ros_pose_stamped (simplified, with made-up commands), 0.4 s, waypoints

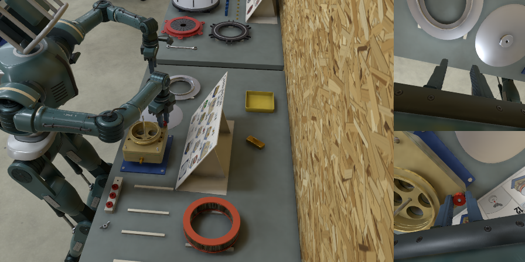R 470 52 934, 0 0 -100, 52 86 0, 24. L 373 361 982, 0 0 -100, 0 -100 0, 43. Base. Camera 743 -1135 2019, -8 72 -68, 99 10 -1
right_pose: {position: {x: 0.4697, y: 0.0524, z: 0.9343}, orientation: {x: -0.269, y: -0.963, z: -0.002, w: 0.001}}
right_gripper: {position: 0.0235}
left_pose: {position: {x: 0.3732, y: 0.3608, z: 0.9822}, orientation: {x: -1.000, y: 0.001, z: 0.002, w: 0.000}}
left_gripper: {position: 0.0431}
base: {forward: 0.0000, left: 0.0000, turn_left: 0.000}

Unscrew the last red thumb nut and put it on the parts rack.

right_pose: {position: {x: 0.4697, y: 0.0524, z: 0.9383}, orientation: {x: 0.151, y: -0.989, z: -0.001, w: 0.002}}
right_gripper: {position: 0.0004}
left_pose: {position: {x: 0.3733, y: 0.3611, z: 0.9827}, orientation: {x: -1.000, y: 0.001, z: 0.001, w: 0.000}}
base: {forward: -0.0006, left: 0.0000, turn_left: 0.000}
